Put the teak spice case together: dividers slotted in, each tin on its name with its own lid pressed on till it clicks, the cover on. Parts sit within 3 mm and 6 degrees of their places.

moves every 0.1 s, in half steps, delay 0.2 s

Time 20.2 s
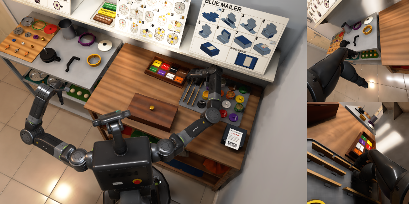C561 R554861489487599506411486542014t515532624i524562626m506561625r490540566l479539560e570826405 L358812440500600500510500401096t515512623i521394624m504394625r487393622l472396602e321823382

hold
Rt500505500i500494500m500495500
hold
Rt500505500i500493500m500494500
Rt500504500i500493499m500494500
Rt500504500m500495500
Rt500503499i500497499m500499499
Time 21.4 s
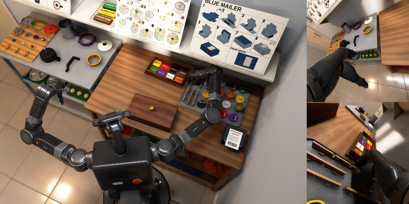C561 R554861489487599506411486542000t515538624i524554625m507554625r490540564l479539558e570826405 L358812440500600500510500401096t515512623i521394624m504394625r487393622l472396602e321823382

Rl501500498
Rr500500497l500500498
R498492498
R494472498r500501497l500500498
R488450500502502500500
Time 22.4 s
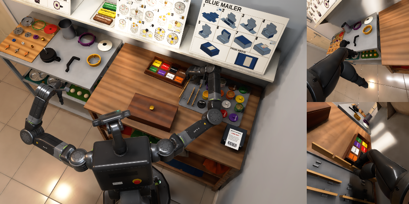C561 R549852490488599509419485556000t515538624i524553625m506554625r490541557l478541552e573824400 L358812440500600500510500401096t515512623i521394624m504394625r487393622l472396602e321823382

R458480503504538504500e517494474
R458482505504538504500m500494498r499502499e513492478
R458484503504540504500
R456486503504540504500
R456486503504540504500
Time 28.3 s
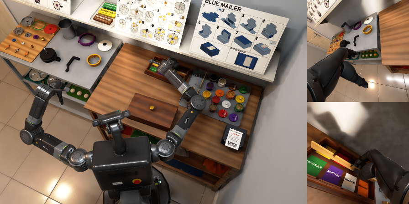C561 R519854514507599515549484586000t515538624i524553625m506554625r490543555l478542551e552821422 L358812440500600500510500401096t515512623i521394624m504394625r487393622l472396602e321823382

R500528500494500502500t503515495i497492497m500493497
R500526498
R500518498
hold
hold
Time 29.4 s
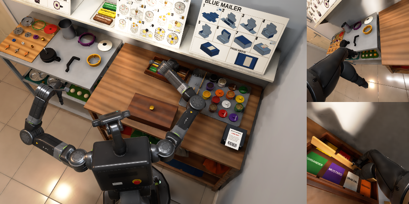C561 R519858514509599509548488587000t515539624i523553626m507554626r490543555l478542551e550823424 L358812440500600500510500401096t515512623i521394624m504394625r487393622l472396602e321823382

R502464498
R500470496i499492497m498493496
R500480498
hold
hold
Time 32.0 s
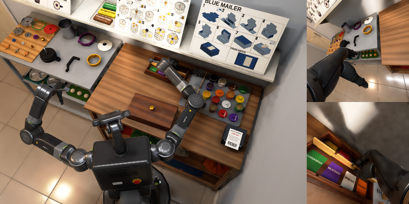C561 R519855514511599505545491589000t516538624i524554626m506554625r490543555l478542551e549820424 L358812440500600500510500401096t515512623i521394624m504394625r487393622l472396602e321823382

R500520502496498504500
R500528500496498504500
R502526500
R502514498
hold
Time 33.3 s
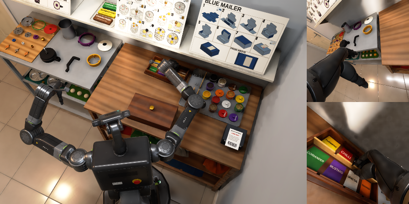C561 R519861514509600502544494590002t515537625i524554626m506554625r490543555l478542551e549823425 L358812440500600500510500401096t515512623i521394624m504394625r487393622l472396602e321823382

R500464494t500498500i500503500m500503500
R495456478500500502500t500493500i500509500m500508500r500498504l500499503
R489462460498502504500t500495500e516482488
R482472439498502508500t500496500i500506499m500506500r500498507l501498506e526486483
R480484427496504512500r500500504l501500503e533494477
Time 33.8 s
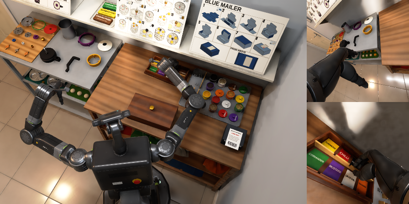C561 R518854510507600502544495589016t515531624i524562626m506562625r490542558l478541553e550820423 L358812440500600500510500401096t515512623i521394624m504394625r487393622l472396602e321823382

R482496435496502510500r500500504l500501503
R487502454498502508500l500500502
R493504476r500500502
Rr500500502
Rl501500501
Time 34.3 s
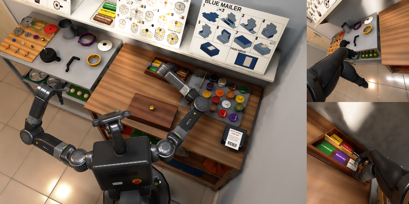C561 R514853498500600501546499589020t515530624i524565625m506564625r490541564l478540558e557820419 L358812440500600500510500401096t515512623i521394624m504394625r487393622l472396602e321823382

R500498498r500499501l501500501
Rr500499501
R500506498l500499501
R500520498
R500530498
R500532498
R500524498
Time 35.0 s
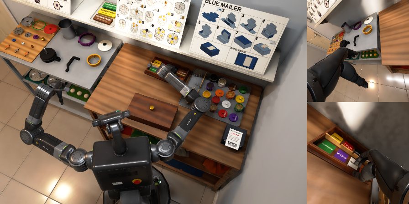C561 R514855497500600500546500589020t515530624i524565625m506564625r490540566l478539560e557821419 L358812440500600500510500401096t515512623i521394624m504394625r487393622l472396602e321823382

hold
R502502498
hold
hold
Rt500503500i500498500m500497500
Rt500505500i500496500m500495500
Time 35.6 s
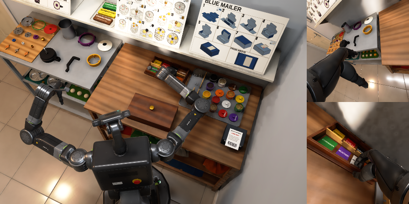C561 R514860497500600500546500589020t515530624i524565625m506564625r490540566l478539560e557823418 L358812440500600500510500401096t515512623i521394624m504394625r487393622l472396602e321823382

Rt500505500
Rt500505500i500496500m500495500
Rt500505500i500496500m500495500
Rt500505500i500496500m500495500
Rt499500500i499496500m500495500
Ri499496500m500500499
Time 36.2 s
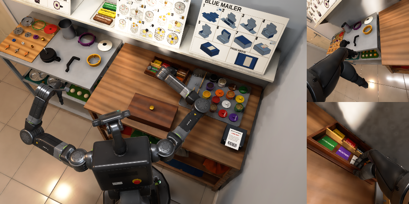C561 R514860497500600500546500589007t515536625i524559625m506557626r490540566l478539560e557823418 L358812440500600500510500401096t515512623i521394624m504394625r487393622l472396602e321823382

Rt500499499i500495500m500500499
Rt501508498i500498499m500496498
Rt502520493i498494497m500490496r500501498l501501498
Rt503530487i497489494m499485493r500500497
Rt504532485i497486494m499484492l501500497
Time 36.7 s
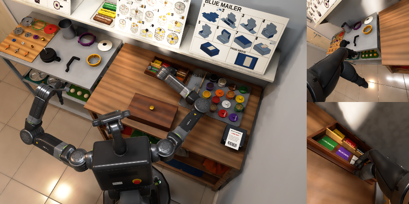C561 R514860497500600500546500589004t515536625i524556626m506556625r490540566l478539560e557823418 L358812440500600500510500401096t515512623i521394624m504394625r487393622l472396602e321823382

Rr500500497l501500497
R496496492r500500497
R487496480r500500497l500500498
R477496465t504530486m504484491r500500497l500500498
R469496455
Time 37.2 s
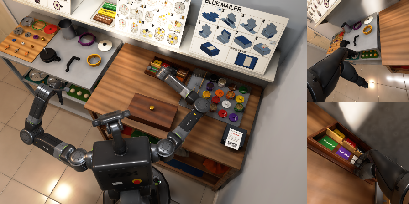C561 R513860497500600500546500589002t515538624i524555625m501555625r490540561l479540555e557823418 L358812440500600500510500401096t515512623i521394624m504394625r487393622l472396602e321823382

R465498451t503529486i496485493r500501497l500501498
R465498451e498496502
R465498451
R465496451t500529487m497485492r500501498l500501498
R463496451
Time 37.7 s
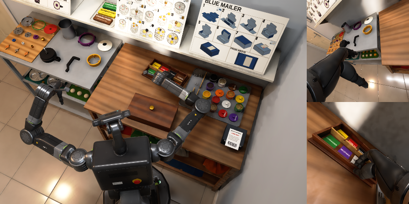C561 R506860487500600501547499588002t517539624i523557625m508555625r490541558l478541553e558823418 L358812440500600500510500401096t515512623i521394624m504394625r487393622l472396602e321823382

R465498453
R467498457i498483493r500502499
R473498463
R481498473
R490498486
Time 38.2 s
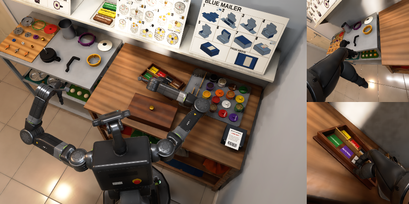C561 R498860476500600501547499588002t518539624i523557626m509555625r490542556l478541551e556823419 L358812440500600500510500401096t515512623i521394624m504394625r487393622l472396602e321823382

hold
hold
R498496498t498522491i497487495m496488494
Rt499508497i499496498m498496498
R500494498t500499500i500501500m501500500
R500490498i501501500m502501500
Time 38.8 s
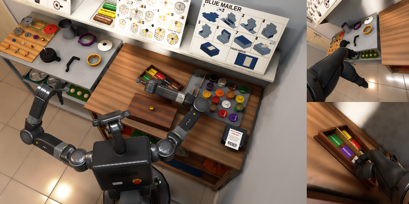C561 R496860474500600500547499588002t518539625i524558626m508554625r490543556l478541551e556824419 L358812440500600500510500401096t515512623i521394624m504394625r487393622l472396602e321823382

R502472498t500498500i500501500m501502500
R504458498500498500500t500498500i500502500m500502499
R520456497500492500500t500494500i500505500m500506499r500499501l500499501e516478486
R538468497500484500500t498493500i500506500m500508500r500499502e535484471
R548480495500474500500i500503499m499506500r500498506l501498505e549492457
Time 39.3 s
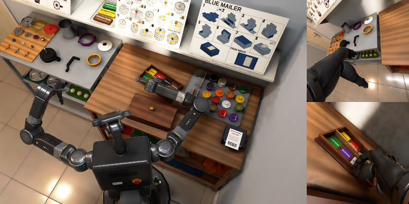C561 R496854474500600500545500589008t518536625i524561626m509557625r490543556l478541551e557821419 L357812440500600500510500401096t515512623i521394624m504394625r487393622l472396602e321823382

R548488495500466500500m498503500r500499504l501499504
R548488495500462500500t499499500i500499500r500497505
R548490495500462502500m498500500r500498504l500500502
R548492495500462502500
R546496493500462500500t499500500l500500502
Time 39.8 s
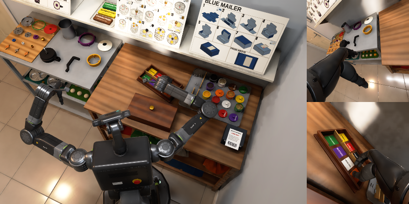C561 R507850473501600500522500598020t516529625i524565625m507565625r491540562l479540555e569820406 L358812440500600500510500401096t515512623i521394624m504394625r487393622l472396602e322823382

R548496495500460500500r500501501l500500502
R546496495500460500500r500501501
R548496495500460500500l500500502
R548498493500460500500r499500501
R548496495500462500500
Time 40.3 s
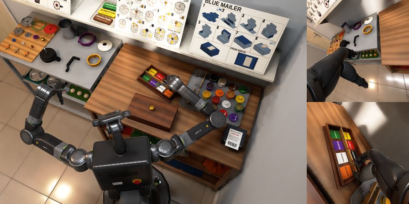C561 R519850472500600500488500599020t515529625i524564626m506564625r491540565l478539558e578821393 L358812440500600500510500401096t515512623i521394624m504394625r487393622l472396602e322823382

R548498495500462500500r500500501
R546498495500462500500
R546500495500462500500
R546500495500460500500
R548502493500460500500
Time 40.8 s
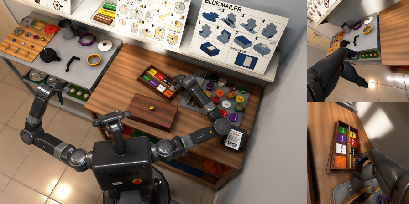C561 R531850471501600500456501590020t515529625i524564626m506564625r490540566l478539560e581822385 L358812440500600500510500401096t515512623i521394624m504394625r487393622l472396602e322823382

R548500493500460500500
R546500495500462500500
R544504495500462500500
R544506495500460500500
R544508495502460500500e496498512
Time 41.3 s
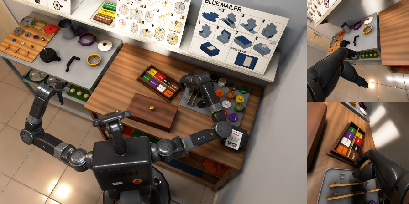C561 R542850470500600500429501570020t515529625i524564626m506564625r490540566l478539560e582822384 L358812440500600500510500401096t515512623i521394624m504394625r487393622l472396602e322823382

R542510495502462500500e494496516
R534512497500470500500
R522514497500478500500
R510510496500488500500
hold
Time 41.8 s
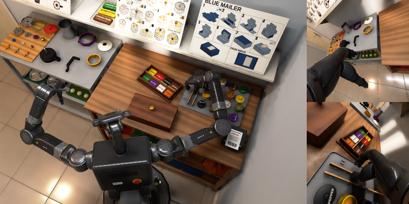C561 R552853469500600500411500546020t515529625i524564626m506564625r490540566l478539560e580822387 L358812440500600500510500401096t515512623i521394624m504394625r487393622l472396602e321823382

R500498498
hold
hold
R500510496t500503499i500498499
R500522494t500508498i499496499m500497499r500500499l501500499
R502530494t500503500i500498500m500498500r499500500l501500500
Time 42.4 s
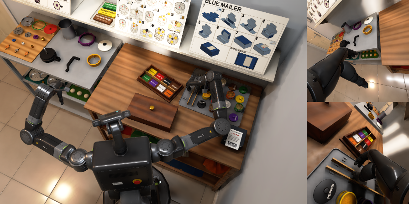C561 R553855469500600500410500543019t515530625i524564625m506564625r490540566l478539560e581823387 L358812440500600500510500401096t515512623i521394624m504394625r487393622l472396602e321823382

R500526496t500504499i500499500
R498516498t501510497i500495499m500495499r500501498l500500498
R498506498t501500500i500499500m501500500r500501500l500499500
Rt500504499i500497499m500498499r500500499l500500499
Rt499493502i500503501m500502501r500500501l500500501
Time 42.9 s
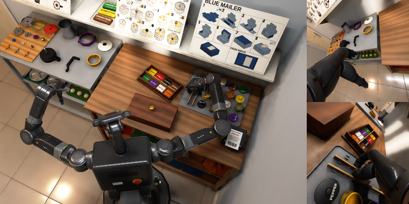C561 R554861469500600500410500543005t516539622i523559625m506560624r490540565l479539558e581824385 L358812440500600500510500401096t515512623i521394624m504394625r487393622l472396602e321823382

hold
Rm500501501r500500501
hold
R498496498
hold
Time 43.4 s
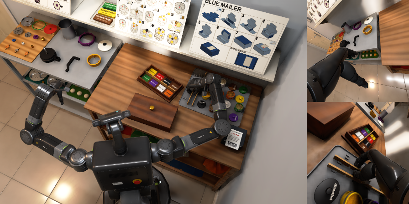C561 R554861468500600500410500543014t515533624i523561626m506562625r490540566l478539559e581824385 L358812440500600500510500401096t515512623i521394624m504394625r487393622l472396602e321823382

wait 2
Rt500505500i500495500m500495500
hold
Ri500494500m500495500
Rt500504500i500494500m500495500
Rt500504500i500494500m500495500
Rt500499500i500498500m500494500
R498498498t501506498i499496498m500498498
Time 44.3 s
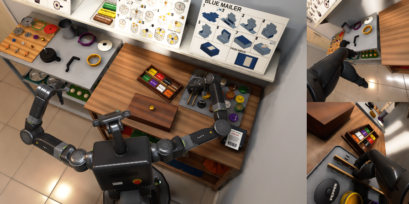C561 R554861468500600500410500543003t515537624i524556626m506556626r490540566l478539559e581824385 L358812440500600500510500401096t515512623i521394624m504394625r487393622l472396602e321823382

Rt502513495i499495497m499497497r500500497l501500498
Rt502519493i498493497m499495496
Rt502516494r500500497l501501497
Ri498492497m500493497r500500497
R498494498l501500498
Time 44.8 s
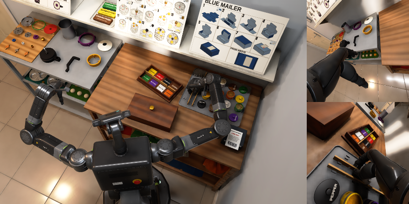C561 R553861468500600500410500543000t515539624i524554626m506554625r490540563l479539557e581824385 L358812440500600500510500401096t515512623i521394624m504394625r487393622l472396602e321823382

R496480492r500500497l500500498
R488462486
R463448481500502500500r500501497l500500498
R433444480500506500500
R410452495500510502500r500501497l500501498
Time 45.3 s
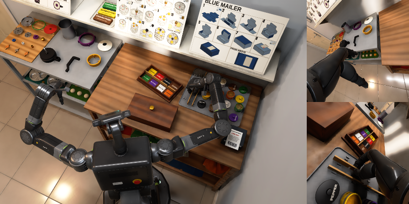C561 R552857467500600500410500543000t515539624i524554626m507554625r490540560l479540554e581823384 L358812440500600500510500401096t515512623i521394624m504394625r487393622l472396602e321823382

R398460513502512502500
R393472531502510504500e476494553
R393478541502510504500r500501499l500501499
R399484549502510502500
R400488553502512502500
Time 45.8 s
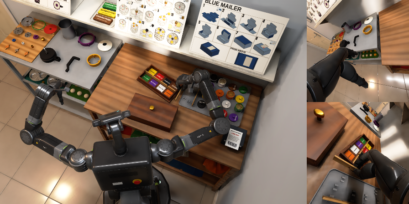C561 R531848469499600501413498549000t515539624i524554626m507554625r490541557l478541552e579822390 L358812440500600500510500401096t515512623i521394624m504394625r487393622l472396602e321823382

R402492559502512502500
R406496565504512504500
R410500571504510502500
R418504576504510502500e432492568
R428508580502510502500
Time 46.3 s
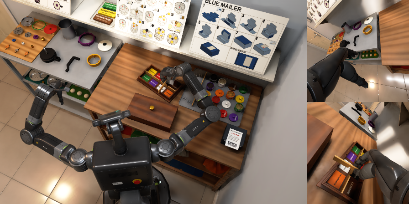C561 R507845483497600502418496557000t515539624i524554626m507554625r490542556l478542551e568822408 L358812440500600500510500401096t515512623i521394624m504394625r487393622l472396602e322823382

R442514584504512502500
R466518577504510502500
R488520560
R503510532
R504504510502502500500
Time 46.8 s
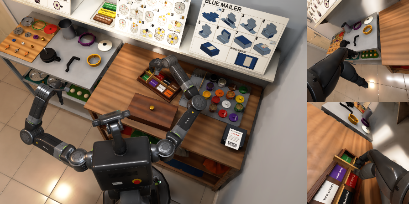C561 R490849505495600504424494565000t515539624i524554626m507554625r490542556l478542551e548821425 L357812440500600500510500401096t515512623i521394624m504394625r487393622l472396602e321823382

hold
hold
R502498498
hold
hold
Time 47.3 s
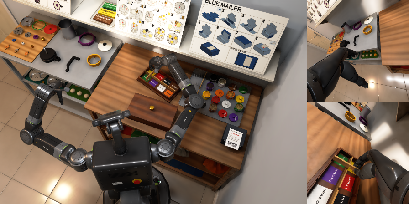C561 R490850508495600505425493565000t515539624i524554626m507554625r490542556l478542551e548822425 L358812440500600500510500401096t515512623i521394624m504394625r487393622l472396602e321823382

R504496498
hold
hold
R500498498
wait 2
R500500496502500502500
R500502496502502504500
R502506496502504506500
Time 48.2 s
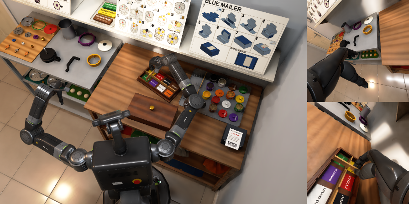C561 R491850508495600505425493565000t515539624i524554626m507554625r490542556l478542551e548822425 L358812440500600500510500401096t515512623i521394624m504394625r487393622l472396602e321823382

R500508496
R500508496
R500506496
R504504496
R506502494
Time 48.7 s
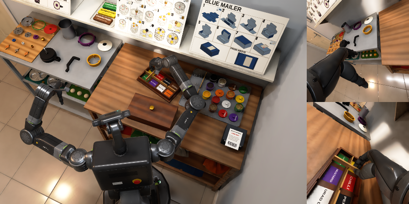C561 R490852508492600506426490567000t515539624i524554626m507554625r490542556l478542551e550823424 L358812440500600500510500401096t515512623i521394624m504394625r487393622l472396602e321823382

R508502492
hold
R502502498498500496500
R496502502494500492500
R494502504
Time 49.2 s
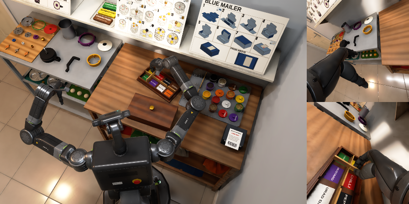C561 R492853507492600506426490567000t515539624i524554626m507554625r490542556l478542551e550824423 L358812440500600500510500401096t515512623i521394624m504394625r487393622l472396602e321823382

hold
R498498500
hold
R500496498500500500500
Rm499492496r499501499
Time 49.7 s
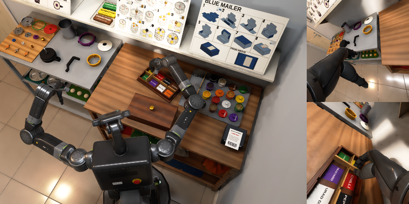C561 R491854508496600503426495567000t515539624i524554626m507554625r490542556l478542551e548823425 L358812440500600500510500401096t515512623i521394624m504394625r487393622l472396602e321823382

R500498498
hold
hold
hold
R498500498
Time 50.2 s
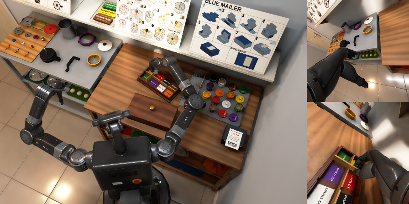C561 R491853508496600503426495567000t515539624i524554626m506554625r490543556l478542551e548823425 L358812440500600500510500401096t515512623i521394624m504394625r487393622l472396602e321823382

hold
hold
R500498496
hold
R500496498502500500500
R500496498506502502500
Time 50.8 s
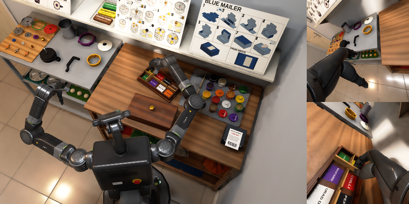C561 R491854508496600503426495567000t515539624i524554626m506554625r490543556l478542551e548823425 L358812440500600500510500401096t515512623i521394624m504394625r487393622l472396602e321823382

R502496496510504504500
R504496496512502504500
R504498496510498502500e514500490
R504500496504496502500
R504500496502494500500
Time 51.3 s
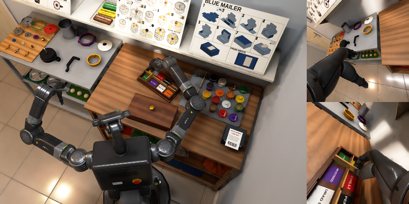C561 R491853508494599509427489567000t515539624i524554626m506554625r490543556l478542551e551824423 L358812440500600500510500401096t515512623i521394624m504394625r487393622l472396602e321823382

R504500496500492500500
R500498498500496498500
R496498498498502496500
R496498498496506494500
R498498498
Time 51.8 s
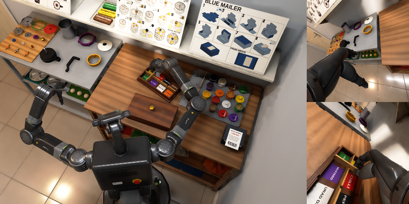C561 R491854507494599510424489564000t515539624i524554626m506554625r490543556l478542551e551824423 L358812440500600500510500401096t515512623i521394624m504394625r487393622l472396602e321823382

hold
hold
R500502500498500496500
R498506500494500494500
R498510500492500492500
